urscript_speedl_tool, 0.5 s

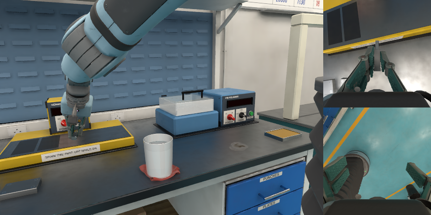R 833 78 410, 0 100 0, 93 0 -37, 120. L -298 213 667, -33 83 45, 94 24 25, 13. Camera 339, -1 21 98, 100 4 0

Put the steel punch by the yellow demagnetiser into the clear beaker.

speedl(in_tool([0.000, 0.000, 0.000, 0.00, 0.00, 0.00]), a=5) # right
rq_move(0) # right
speedl(in_tool([0.014, 0.040, -0.082, -0.02, -0.05, -0.05]), a=5) # left
rq_move(255) # left
